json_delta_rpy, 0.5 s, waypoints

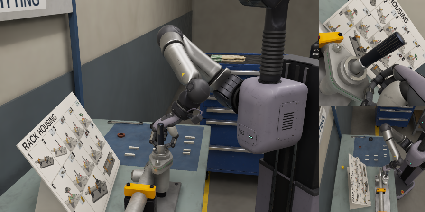R 386 -56 137, 0 0 -100, 87 -50 0, 0, tips 14 30 90, 16 45 91, 6 37 55, -8 34 49. Base. Camera 782 759 572, -41 -86 -31, -90 43 -1

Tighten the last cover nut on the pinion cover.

{"arm": {"position": {"x": -1.8, "y": 2.0, "z": -0.1}, "rotation": {"roll": 0.1, "pitch": -0.1, "yaw": -39.1}, "grip": 0.01, "thumb": {"thumb_x": 1.2, "thumb_y": 5.0, "thumb_z": -2.0}, "index": {"index_x": 1.0, "index_y": -6.0, "index_z": -3.0}, "middle": {"middle_x": 0.0, "middle_y": 1.0, "middle_z": -2.0}, "ring": {"ring_x": -1.0, "ring_y": 1.8, "ring_z": -2.1}}, "base": {"forward": -0.2, "left": 0.1, "turn_left": 0.0}}
